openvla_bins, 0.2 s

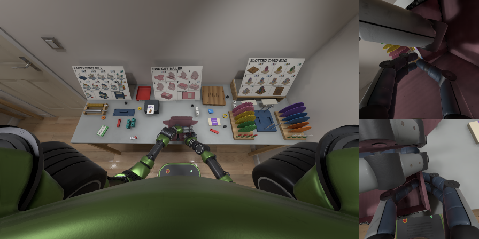R 84 119 965, 5 -28 96, 100 7 -3, 1, tips 0 -7 143, 12 10 145, -12 11 144. L 83 67 941, 87 -7 49, -49 -13 86, 0, tips 0 3 142, 12 -11 147, -12 -11 147. Base. Head 0 64. Camera 951, 0 -43 -90

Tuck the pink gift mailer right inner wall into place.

128 128 128 128 128 128 0 128 126 129 128 127 127 128 128 128 128 128 128 128 128 128 34 128 131 129 128 128 128 128 128 128 128 128 128 128 128
